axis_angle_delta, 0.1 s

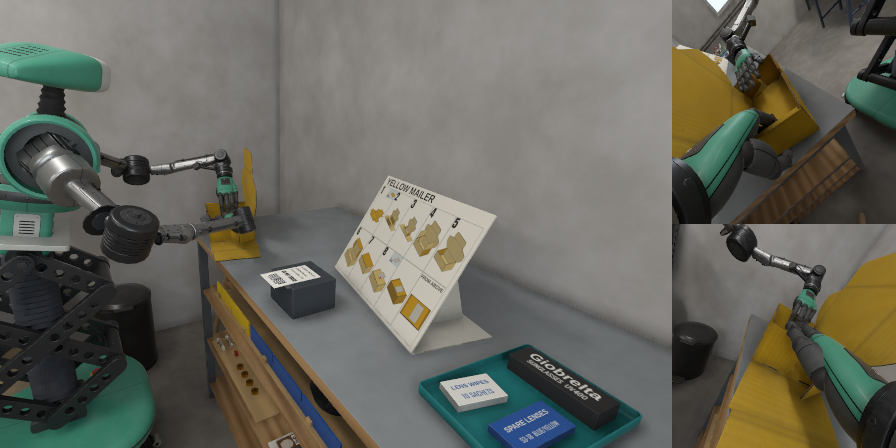R 496 -136 792, -2 49 -87, 26 84 47, 28, tips 51 105 75, 27 143 96, 5 153 102, -18 145 98, -40 123 85. L 565 111 816, -1 -1 -100, 23 97 -1, 40, tips 16 -40 120, 21 -94 126, 4 -96 126, -12 -94 121, -28 -95 107. Base. Camera 114 -1310 1224, 54 79 -29, 83 -56 4

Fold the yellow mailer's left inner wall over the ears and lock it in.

right position: -0.1 0.0 -0.5; rotation: 0.00 1.00 -0.04 1.0; gripper: 2.8; thumb: 0.0 0.0 0.1; little: 0.0 -0.1 0.2
left position: 0.1 0.3 -0.1; rotation: 1.00 -0.05 0.04 0.6; gripper: 2.9; thumb: 0.1 -0.5 -0.1; index: 0.0 1.0 0.1; middle: 0.0 0.4 0.0; ring: 0.0 0.4 0.1; little: 0.0 0.1 0.0
base: 0.0 0.0 0.0
